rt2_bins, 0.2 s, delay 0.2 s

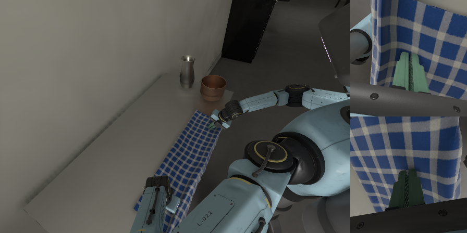R 430 112 18, 30 30 -91, -64 -64 -43, 3. L 92 465 15, -9 -10 -99, 70 70 -13, 3. Camera -74 482 743, 65 -20 -73, -30 -96 -1

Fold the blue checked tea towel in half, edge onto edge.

0 122 122 127 128 128 128 240 122 122 128 128 128 128 240
